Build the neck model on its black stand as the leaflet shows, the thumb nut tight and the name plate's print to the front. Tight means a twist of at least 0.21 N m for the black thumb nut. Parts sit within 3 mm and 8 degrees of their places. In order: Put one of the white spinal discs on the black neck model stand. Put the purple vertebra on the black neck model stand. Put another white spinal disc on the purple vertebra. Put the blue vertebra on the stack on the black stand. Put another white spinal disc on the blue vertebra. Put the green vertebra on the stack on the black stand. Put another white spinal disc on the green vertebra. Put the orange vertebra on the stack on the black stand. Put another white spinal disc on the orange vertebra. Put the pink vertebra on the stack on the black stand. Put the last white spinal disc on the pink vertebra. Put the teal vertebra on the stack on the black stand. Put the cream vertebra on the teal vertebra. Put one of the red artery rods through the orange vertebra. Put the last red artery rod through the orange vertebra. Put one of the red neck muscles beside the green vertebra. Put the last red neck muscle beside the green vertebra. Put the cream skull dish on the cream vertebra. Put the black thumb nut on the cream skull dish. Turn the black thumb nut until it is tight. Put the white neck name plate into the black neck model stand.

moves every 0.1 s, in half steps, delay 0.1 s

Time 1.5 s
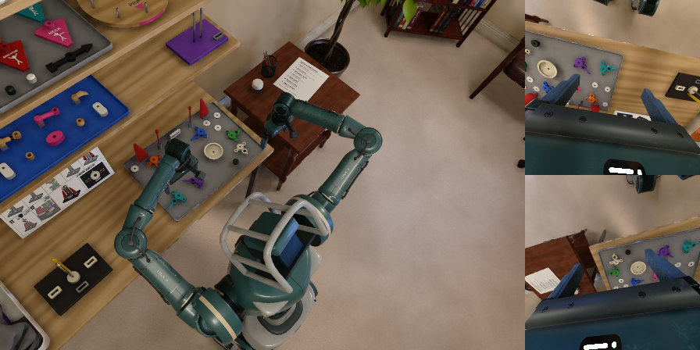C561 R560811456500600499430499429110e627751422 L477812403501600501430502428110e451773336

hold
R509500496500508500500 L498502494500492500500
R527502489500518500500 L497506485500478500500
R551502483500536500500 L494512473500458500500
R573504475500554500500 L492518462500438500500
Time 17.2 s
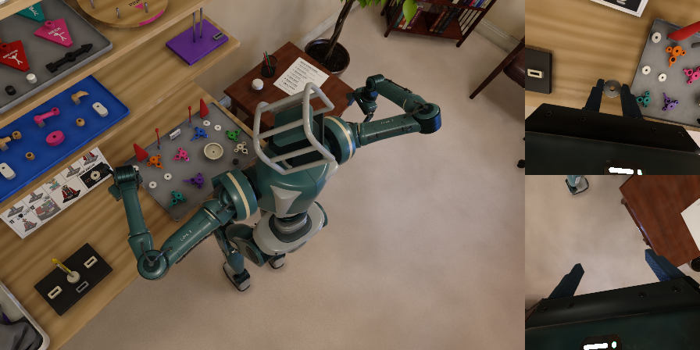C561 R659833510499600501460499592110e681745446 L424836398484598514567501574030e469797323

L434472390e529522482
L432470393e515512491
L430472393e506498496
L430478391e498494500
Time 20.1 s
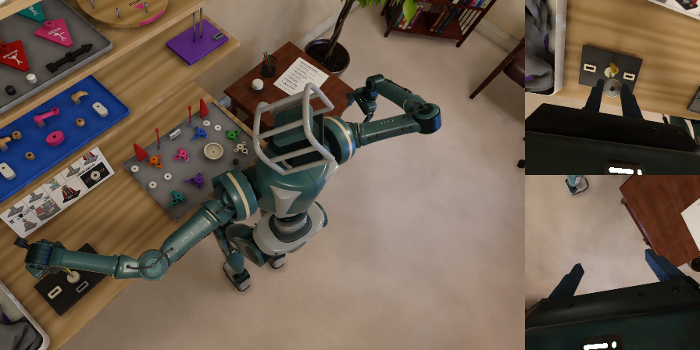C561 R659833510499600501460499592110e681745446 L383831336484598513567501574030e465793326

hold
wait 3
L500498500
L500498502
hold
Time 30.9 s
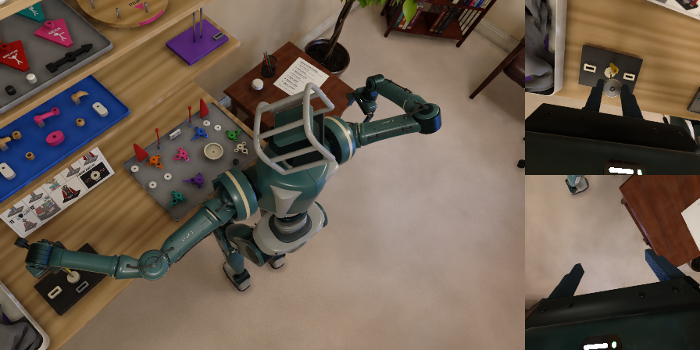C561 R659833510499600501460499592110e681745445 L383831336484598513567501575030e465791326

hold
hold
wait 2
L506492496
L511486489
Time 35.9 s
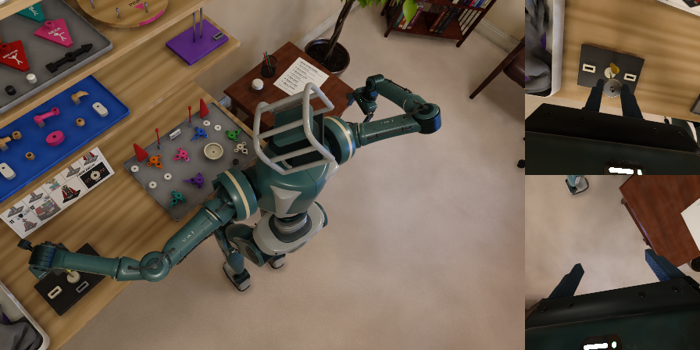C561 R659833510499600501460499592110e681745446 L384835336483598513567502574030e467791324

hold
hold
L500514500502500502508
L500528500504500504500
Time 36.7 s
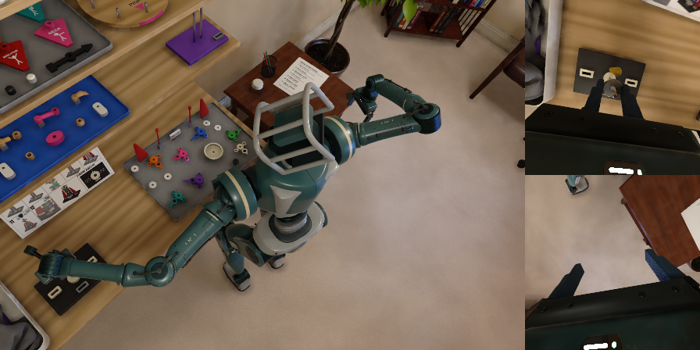C561 R659833510499600501460499592110e681745446 L384845336471593524567502575031e475798318

L500558502530500532500e553572486
L500560500528500532500e546574497
L500560500524500528500e535572508
L500564500518500521500e523566516
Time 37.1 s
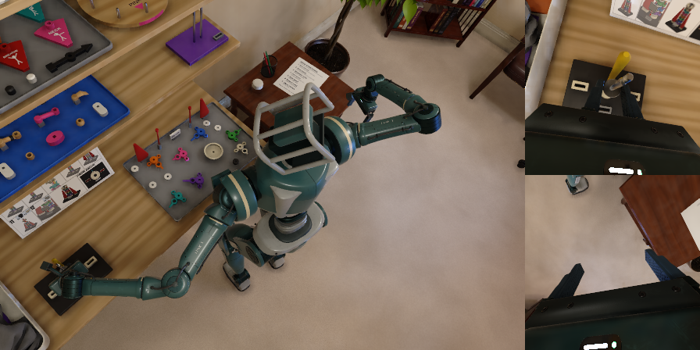C561 R659833510499600501460499592110e681745446 L384857336451576542566501575031e485814317

L500568500511500511500
L500572498
L500560498
L500546500
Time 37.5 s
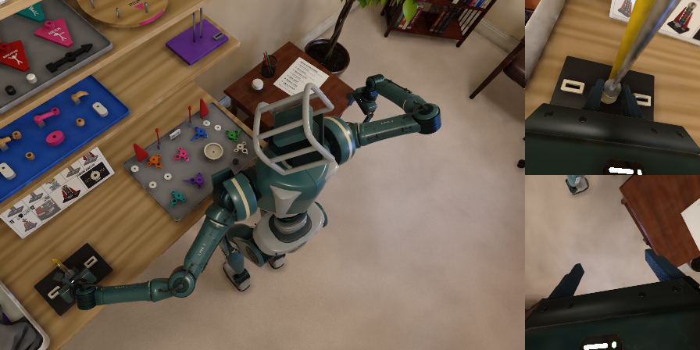C561 R659833510499600501460499592110e681745445 L384872336446569547566501575031e485822322

L500524500
L500508500
hold
hold
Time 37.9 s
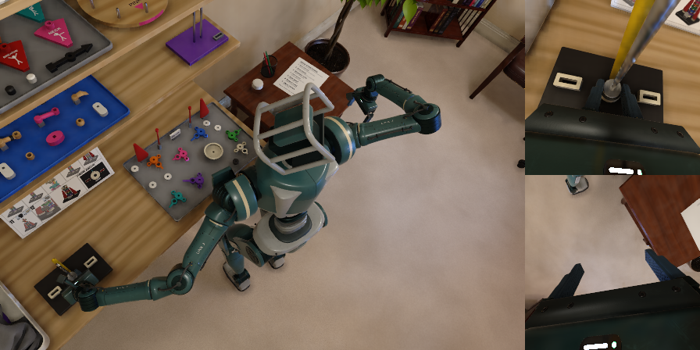C561 R659834510499600501460499592110e681745445 L384876336445569547566501575031e485823323

L500502498500500500515
L500502498500500500512
hold
hold
L508492495
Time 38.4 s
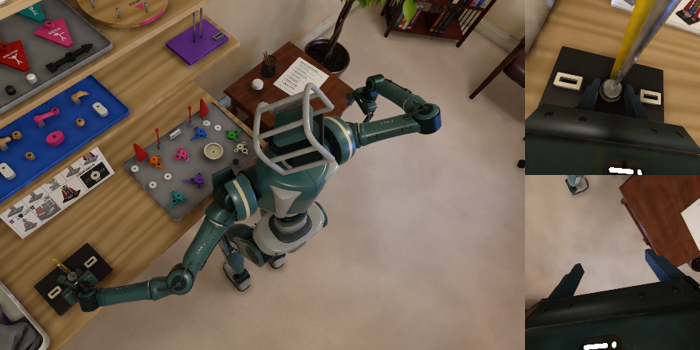C561 R659833510499600501460499592110e681745445 L384876335445569547566501575043e485823323

L521482484
L543474485498500496500
L566466503493500492500e569482459
L580464530489500491500e579470454
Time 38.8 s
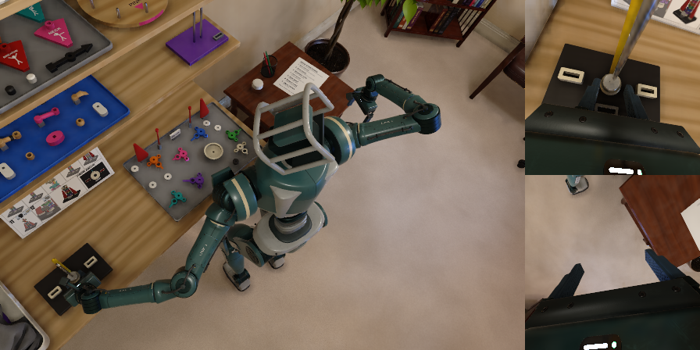C561 R659833510499600501460499592110e681745445 L390872333447571546566501575043e494821317

L584470552489500487500e569436451
L574478559489500487500e541412455
L558486550493502488500e520418468
L534494532497502492500e505446484
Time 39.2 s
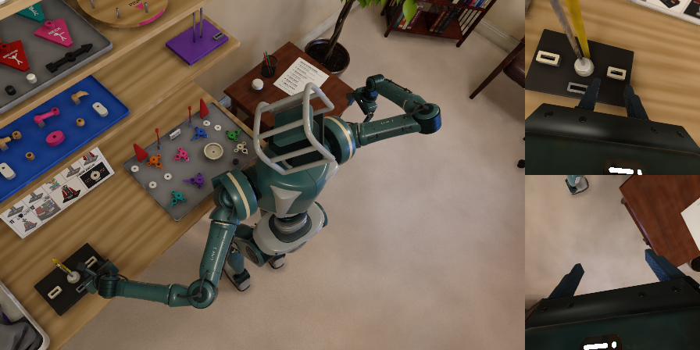C561 R659833510499600501460499592110e681745446 L407866343453579539566502575043e505805308

L513498513
L502500504500500500500
hold
hold
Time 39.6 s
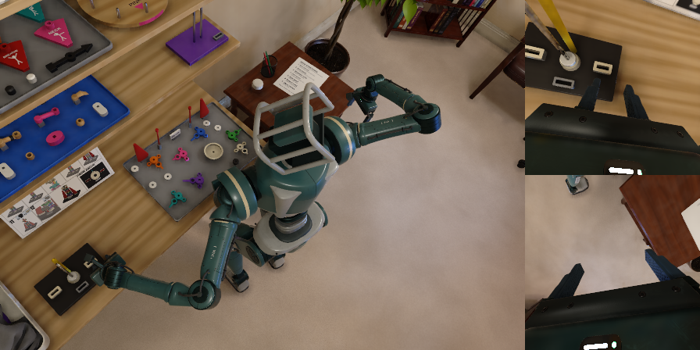C561 R659833510499600501460499592110e681745446 L410865346454580539566501575043e505802307

B499502500
B498509499
B495517499
B494524498
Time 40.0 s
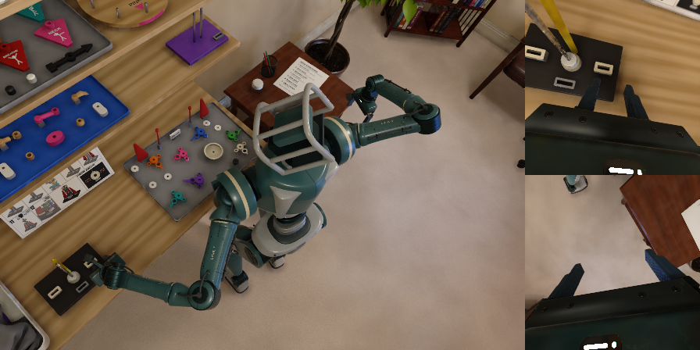C561 R658834509498600501461499592110e679745443 L408865345454580539566502575043e502802304

B493526498
B494523498
B496515499
hold
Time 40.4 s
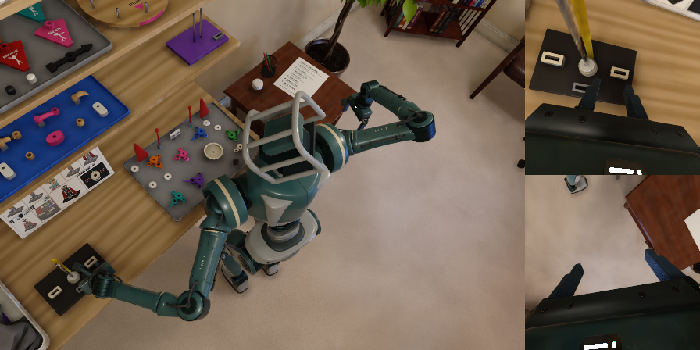C561 R651833500499600501461499592110e672745435 L401866337455580539567501574043e495802297

hold
hold
hold
hold
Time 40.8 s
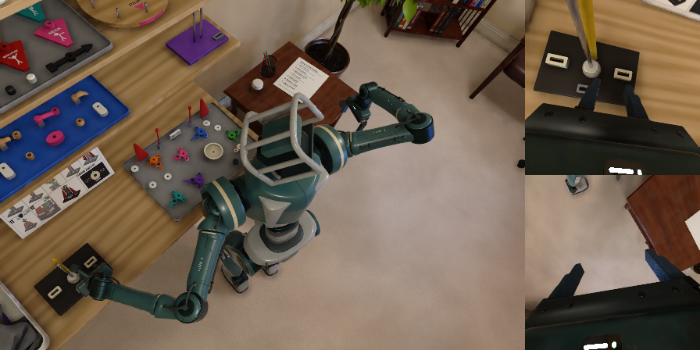C561 R651834500499600501461499592110e672745435 L401865338455580539567501574043e495802298

hold
L502498504500500500505
L509498517496498496500e494466494
L523496538491498491500e479438494
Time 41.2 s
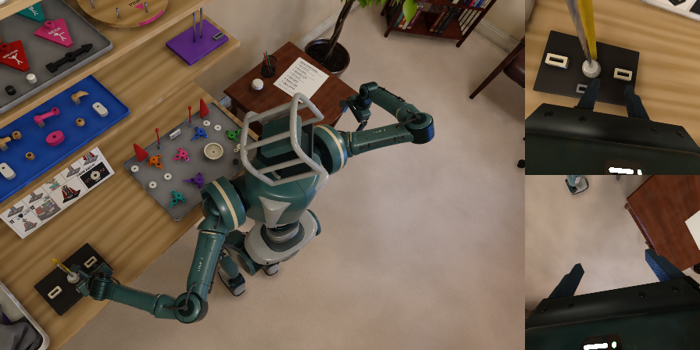C561 R651833500499600501461499592110e672745435 L401865338455580539567501574048e495802298

L541492567487496485500
L553490590484494481505
L562488603482494477500e449448510
L567488605482492477504e441474521
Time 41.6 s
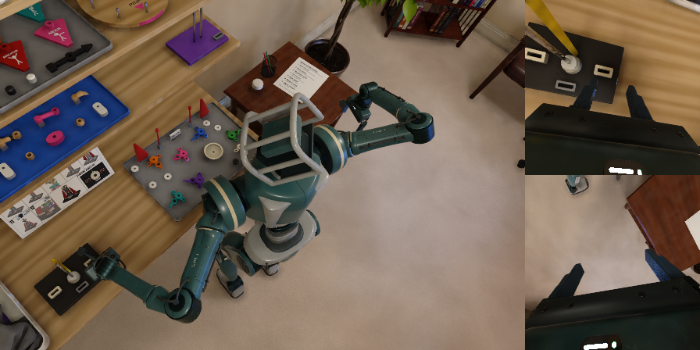C561 R651833500499600501461499592110e672744435 L409864351462587530565502576053e489787297

L568488601482490477500e436490525
L572490603484488477504e424498534
L572492603486486479500e415506545
L575494604486484479504e404512560
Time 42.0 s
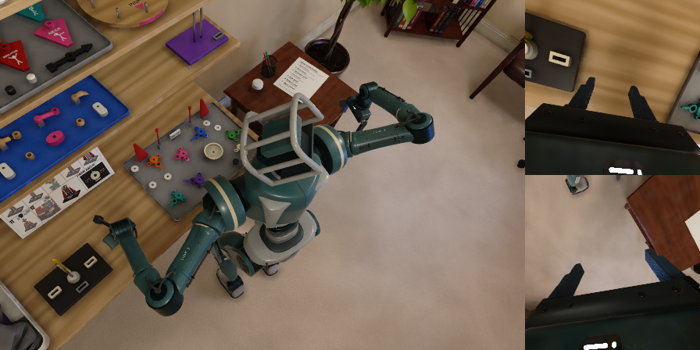C561 R651833500499600501461499592110e672744435 L425861376477596515559502581061e470784305

L576494602488484481500
L580496600490482481504
L584500596491478483500
L584506594493476485504
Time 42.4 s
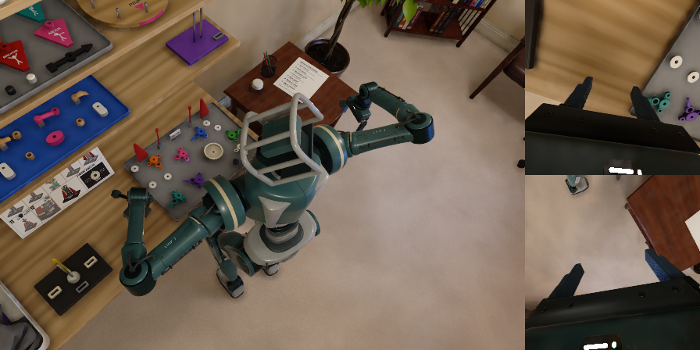C561 R651833500499600501461499592110e672745435 L442860397489599504549502587069e450786323

L587510591495474488500
L589512587497470490504
L591516587499466492500e449508636
L593520587500464494504
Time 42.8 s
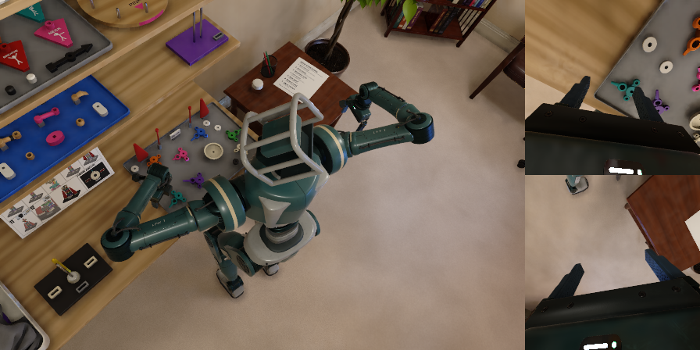C561 R651833500499600501461499592110e672745435 L460863416497600499530502595077e436788351

L593520583500464498500
L595522581502462498504
L593526579502462498500
L584530574502466498500e520532625
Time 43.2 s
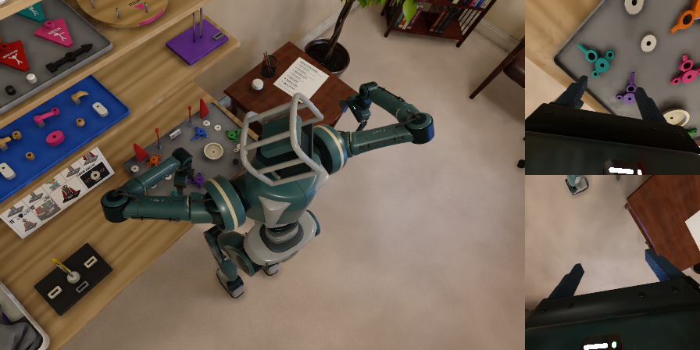C561 R651833500499600501461499592110e672745435 L480868434499600498503502600085e434794382

L560536551502476498500e521530585
L532538530502486498500
L513526511
L504508502500500500504
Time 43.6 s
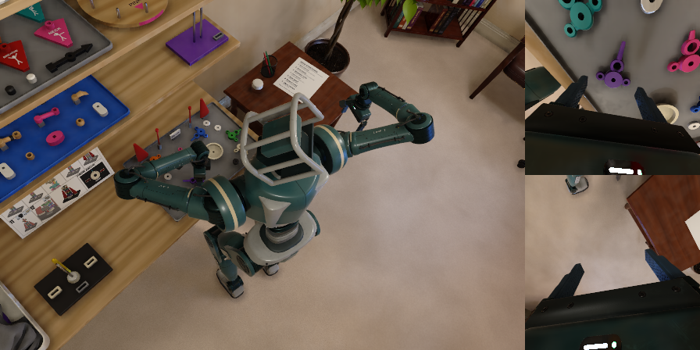C561 R651833500499600501461499592110e672745435 L490875443500600498488502599085e437800394

L500500500
L498500500500500500500
L498500500500500500497
hold
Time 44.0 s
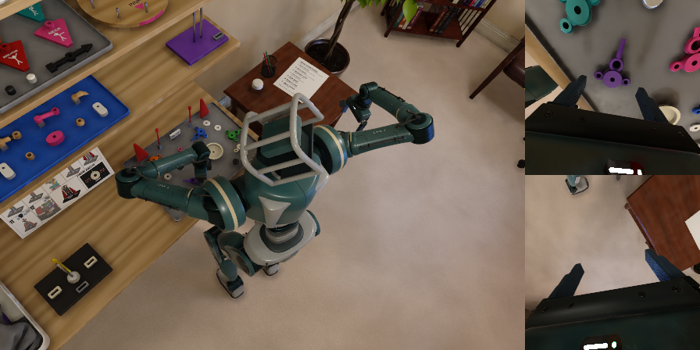C561 R651833500499600501461499592110e672745435 L491875443500600498488502599087e437800395

hold
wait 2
L500518498500504500500
L498538498500506500500
L498544498
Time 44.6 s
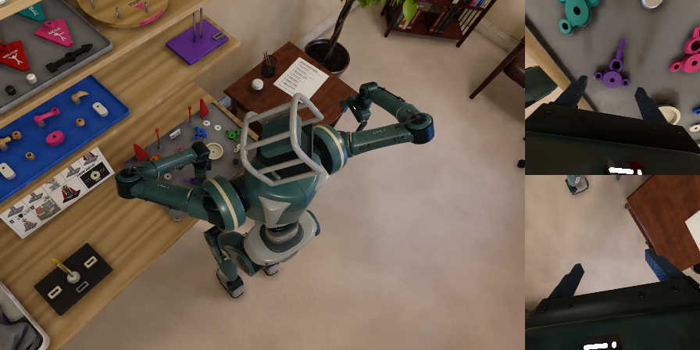C561 R651833500499600501461499592110e672745435 L491877443500600498489502599086e437800395

L500536500
L500522500
hold
L500500500
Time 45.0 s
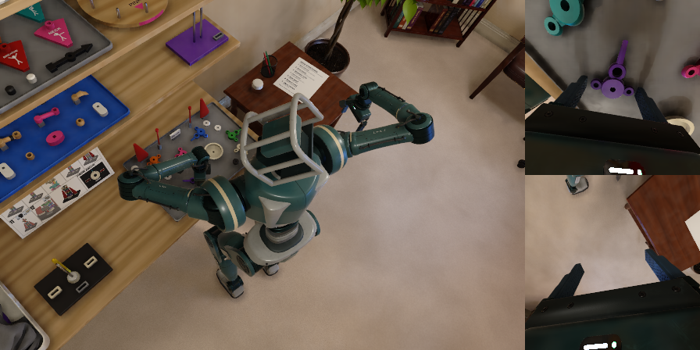C561 R651833500499600501461499592110e672745435 L490884443500600498491502600086e439804395

hold
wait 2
L500500500500500500460
L500500500500502500460
L500500500500502500460
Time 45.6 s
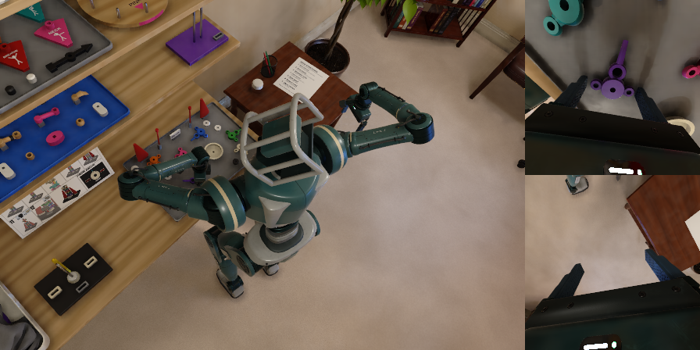C561 R651833500499600501461499592110e672745435 L490884443500600498491502600086e438804395

L500500500500500500460
L500500500500500500490
L500500500500500500490
L500486500500500500490
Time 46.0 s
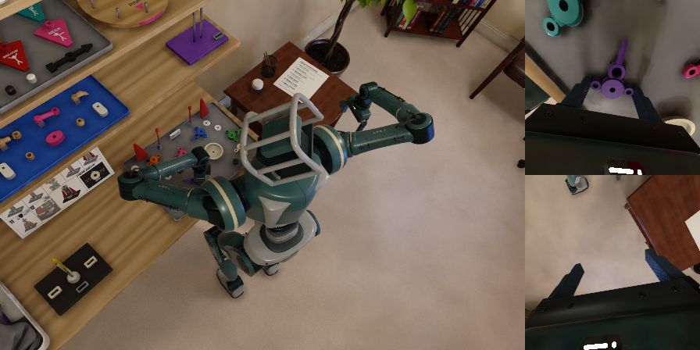C561 R651833500499600501461499592110e672745435 L490884443500600498492502600074e438804395

L498464498
L483440483500504500500e484460473
L459424459500510500500e473446432
L435424437500516500500e471442392
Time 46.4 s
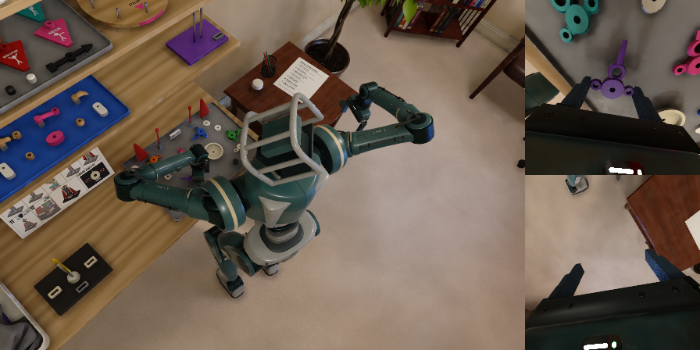C561 R651834500499600501461499592110e672745435 L486873439500600499495501600074e435797388

L417438420500520500500e483450363
L409450413498524500500e498460344
L407454413498524500500e515468340
L407454413498524500500
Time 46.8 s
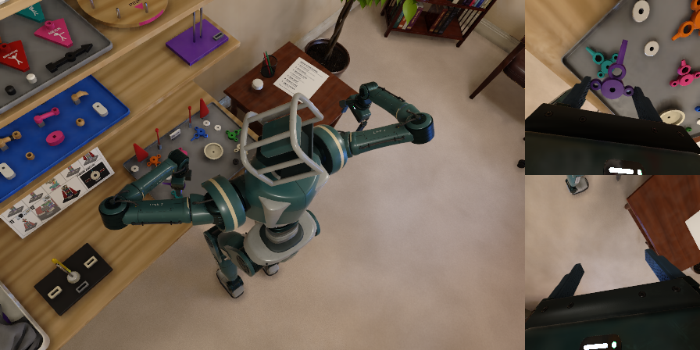C561 R651833500499600501461499592110e672745435 L468861422500600499511501599074e434788356

L409456411498524500500
L409454411500524500500
L409454413500522500500
L407452413498522502500
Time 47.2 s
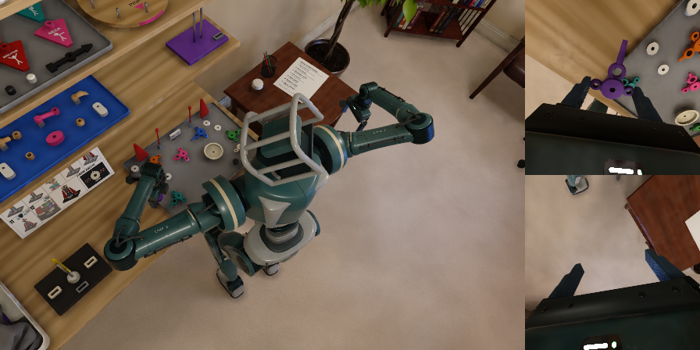C561 R651833500499600501461499592110e672745435 L451852406500600499526501596074e443786332

L405454411498524502500
L407454411498524500500e554512446
L407454409498524500500e545514458
L407454411498524500500e534510469
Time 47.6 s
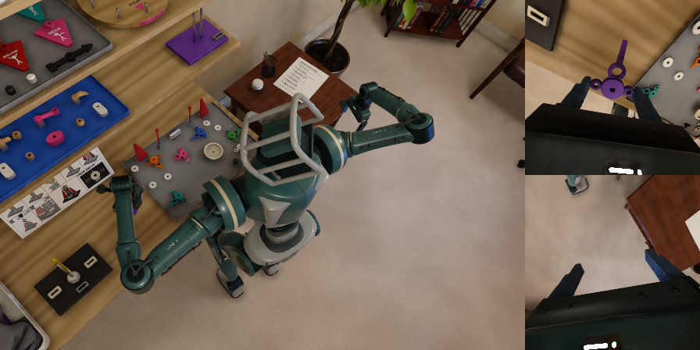C561 R651833500499600501461499592110e672745435 L432842387500600499542501591074e457788316

L407456411498522500500e521504482
L407456413498522502500e511504491
L407458411500522502500
L405464409500520502500
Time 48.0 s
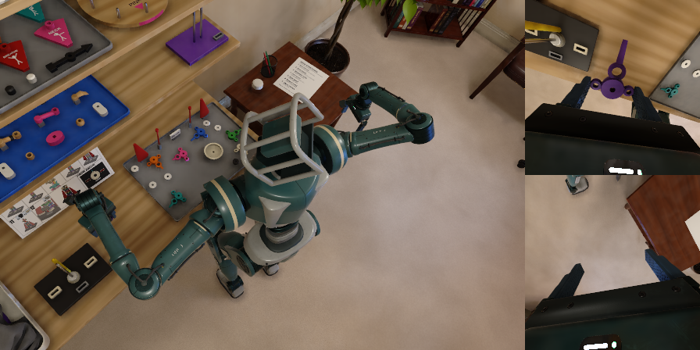C561 R651833500499600501461499592110e672744435 L410831366500600500559501581074e462789311

L402474407498516500500
L405486409496512502500e474498522
L404498407498508502500
L415506416498504502500
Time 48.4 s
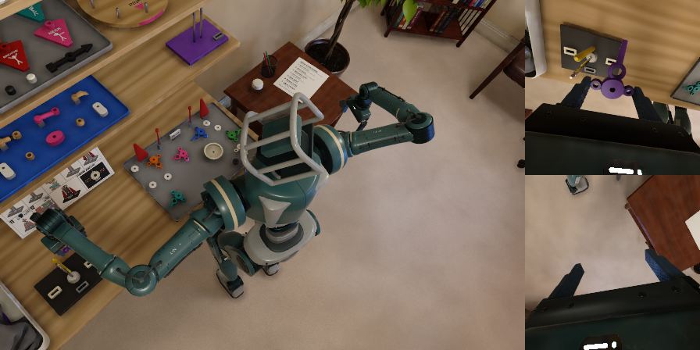C561 R651834500499600501461499592110e672744435 L390828346500600500566500575074e458788315

L435510437
L459508463
hold
hold
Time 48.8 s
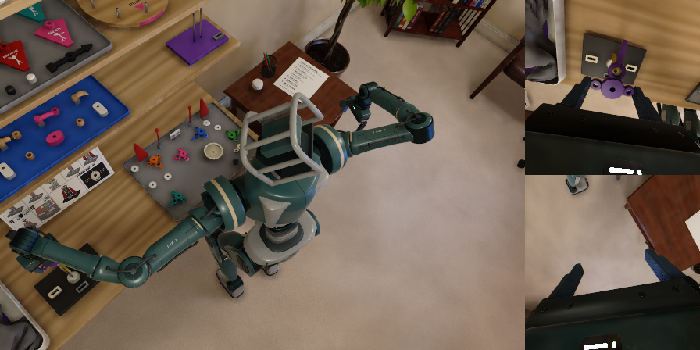C561 R651833500499600501461499592110e672744435 L381829336499600499566501575074e453786319

hold
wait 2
L502500500
L506500498
L510500495
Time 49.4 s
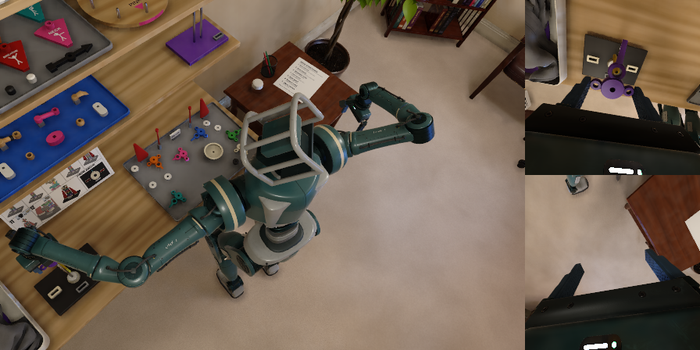C561 R651833500499600501461499592110e672744435 L381829337499600499566502575074e454786318

L512502495500502500500
L512502497
L510502497
L506502498
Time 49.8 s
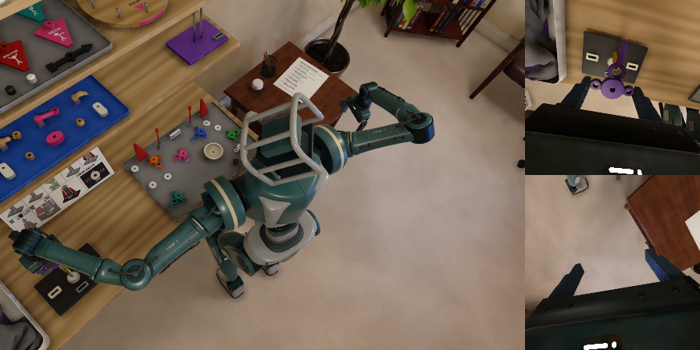C561 R651833500499600501461499592110e672744435 L384830336499600499567502574074e456787316

L502504500
L500506500
L500508500
L500510500
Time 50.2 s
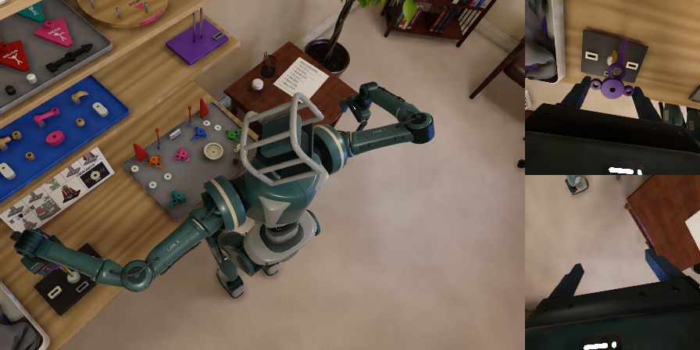C561 R651833500499600501461499592110e672744435 L384831335499600499567502574074e456787316

L500512500
L500512500
L500512500
L502512500
